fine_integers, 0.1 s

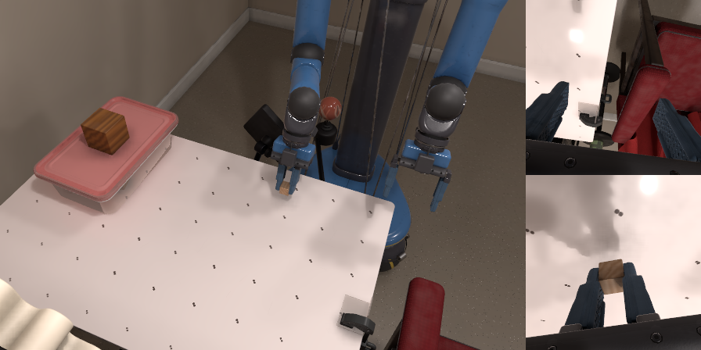R 559 -109 52, 34 0 -94, 1 100 0, 24. L 557 179 141, 40 0 -91, 0 100 0, 94. Camera 1279 86 881, -64 -23 -73, -37 93 3
55894,-10930,5197,171,27933,0,2389,55692,17935,14075,-22,27261,-16,9400

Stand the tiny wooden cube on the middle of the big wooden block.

56669,-15112,8064,177,27930,-40,16,55703,17934,14069,-24,27263,-11,9400
